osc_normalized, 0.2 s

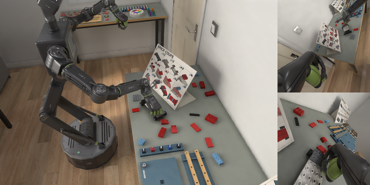R 577 -377 34, 4 -4 -100, 44 -90 5, 0, tips 17 41 102, 18 59 106, 6 44 72, -10 40 64, -21 39 58. L 440 271 326, 1 -1 -100, -77 64 -1, 0, tips 17 -42 106, 20 -51 108, 7 -45 64, -10 -42 57, -21 -42 52. Base. Camera 389 -1266 1061, 7 73 -68, 99 -14 -5

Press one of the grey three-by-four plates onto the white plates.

[0.033, -0.019, 0.061, -0.005, -0.017, -0.009, 1.00, 0.005, 0.023, -0.013, 0.007, -0.024, -0.011, 0.000, 0.000, -0.012, 0.000, 0.000, -0.011, 0.006, 0.000, -0.010, 0.024, -0.008, -0.008, 0.000, 0.000, 0.000, 1.00, 0.000, 0.000, 0.000, 0.000, 0.000, 0.000, 0.000, 0.000, 0.000, 0.000, 0.000, 0.000, 0.000, 0.000, 0.000, 0.001, 0.000, 0.001]
